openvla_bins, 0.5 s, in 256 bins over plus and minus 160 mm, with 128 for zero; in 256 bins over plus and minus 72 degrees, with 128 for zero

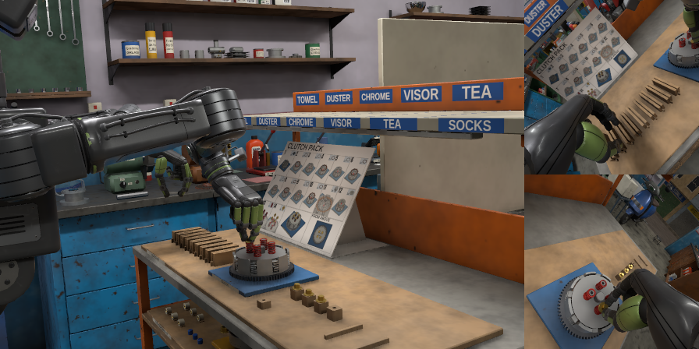R -31 134 1174, 5 99 12, 77 4 -64, 0, tips 15 37 124, 18 55 125, 6 45 63, -10 43 56, -22 42 51. L -232 46 1416, 4 99 12, -97 6 -25, 21, tips 15 -29 125, 24 -65 126, 6 -64 125, -10 -41 66, -21 -39 59. Base. Camera 398, -5 -99 -14

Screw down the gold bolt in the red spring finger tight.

129 128 128 128 128 128 13 121 106 135 127 146 134 128 128 128 128 128 128 128 128 128 129 128 128 128 128 128 56 128 128 128 128 128 128 128 128 128 128 128 128 128 128 128 128 128 128
